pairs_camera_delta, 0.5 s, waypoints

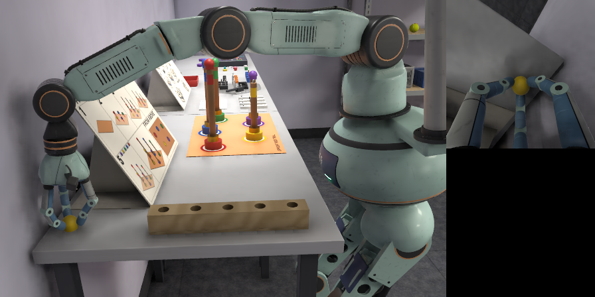R -319 146 814, -2 95 32, -100 -1 -1, 25, tips 0 -21 147, 18 10 147, -18 10 147. Base. Camera 433, -4 -93 -35

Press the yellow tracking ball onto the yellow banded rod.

position x=+0 y=+0 z=+0 grip=-18 thumb thumb_x=+0 thumb_y=+25 thumb_z=-16 index index_x=-31 index_y=-18 index_z=-24 middle middle_x=+31 middle_y=-18 middle_z=-24 | base forward=+0 left=+0 turn_left=+0.0
